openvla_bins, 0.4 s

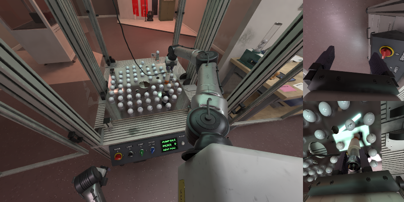R 160 -296 914, -8 52 85, 99 -4 11, 31. L -272 444 564, 0 64 77, 17 -75 63, 94. Base. Head -80 50. Camera 1519, 0 -64 -77

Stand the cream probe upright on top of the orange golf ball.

127 128 128 127 127 129 116 128 128 128 128 128 128 255 128 128 128 128 128
